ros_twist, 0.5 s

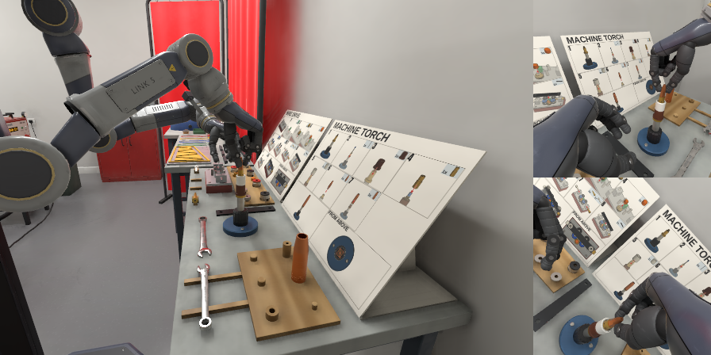R 512 -38 178, -1 1 -100, 96 29 0, 0, tips 10 39 124, 16 56 125, 7 44 72, -10 40 64, -22 40 58. L 480 110 151, -12 -66 -74, -90 39 -20, 25, tips 15 -27 124, 23 -67 126, 6 -67 126, -10 -40 66, -21 -40 59. Base. Camera 432 -605 328, 23 92 -32, 97 -23 4

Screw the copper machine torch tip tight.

right_twist: {linear: {x: -0.001, y: 0.000, z: 0.001}, angular: {x: 0.00, y: 0.00, z: 0.01}}
right_gripper: {position: 0.005}
right_thumb: {thumb_x: -0.001, thumb_y: -0.027, thumb_z: 0.003}
right_index: {index_x: -0.005, index_y: 0.026, index_z: 0.004}
right_middle: {middle_x: 0.000, middle_y: 0.000, middle_z: 0.000}
right_ring: {ring_x: 0.000, ring_y: 0.000, ring_z: 0.000}
right_little: {little_x: 0.000, little_y: 0.000, little_z: 0.000}
left_twist: {linear: {x: -0.001, y: 0.000, z: 0.000}, angular: {x: 0.00, y: 0.00, z: 0.00}}
left_gripper: {position: 0.025}
left_thumb: {thumb_x: 0.000, thumb_y: 0.000, thumb_z: 0.000}
left_index: {index_x: 0.000, index_y: 0.000, index_z: 0.000}
left_middle: {middle_x: 0.000, middle_y: 0.000, middle_z: 0.000}
left_ring: {ring_x: 0.000, ring_y: 0.000, ring_z: 0.000}
left_little: {little_x: 0.000, little_y: 0.000, little_z: 0.000}
cmd_vel: {linear: {x: 0.000, y: 0.000}, angular: {z: 0.000}}
